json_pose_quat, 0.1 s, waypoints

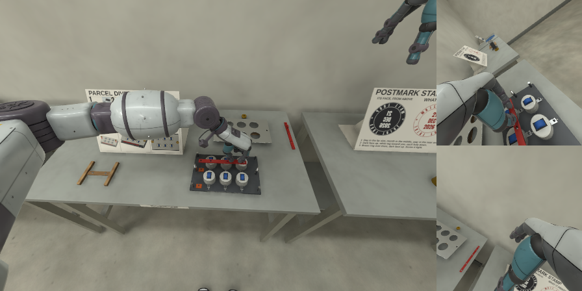R 668 -466 491, 0 0 -100, 100 0 0, 119, tips 21 -14 152, 30 130 154, 6 130 155. L 540 -52 109, 2 0 -100, -1 100 0, 5, tips 22 -40 153, 24 -75 155, 9 -56 78. Base. Head 3 50. Camera 143 4 662, 64 3 -77, 4 -100 0
{"right": {"position": [0.668, -0.466, 0.491], "rotation": [0.002, 0.707, 0.707, 0.002], "gripper": 0.119, "thumb": [0.021, -0.014, 0.152], "index": [0.030, 0.130, 0.154], "middle": [0.006, 0.130, 0.155]}, "left": {"position": [0.540, -0.052, 0.109], "rotation": [0.009, -0.003, 1.000, -0.002], "gripper": 0.005, "thumb": [0.022, -0.040, 0.153], "index": [0.024, -0.075, 0.155], "middle": [0.009, -0.056, 0.078]}, "base": [0.000, 0.000, 0.000], "head": [0.045, 0.873]}

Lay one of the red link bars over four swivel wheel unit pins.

{"right": {"position": [0.669, -0.466, 0.491], "rotation": [0.000, 0.707, 0.707, 0.000]}, "left": {"position": [0.534, -0.049, 0.089], "rotation": [0.001, 0.013, 1.000, -0.001], "gripper": 0.000, "thumb": [0.024, -0.051, 0.150], "index": [0.026, -0.064, 0.152]}, "base": [-0.001, -0.001, 0.000], "head": [0.042, 0.869]}
